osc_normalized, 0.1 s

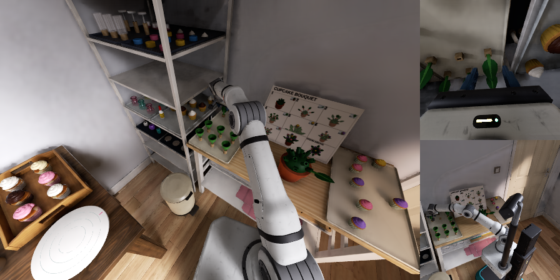R 781 369 97, 50 -6 -87, 25 97 7, 56. Base. Camera -2 177 641, 64 23 -74, 34 -94 0

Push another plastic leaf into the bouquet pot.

[0.029, -0.005, -0.049, 0.000, 0.000, 0.000, -0.01, 0.000, 0.000, 0.000]
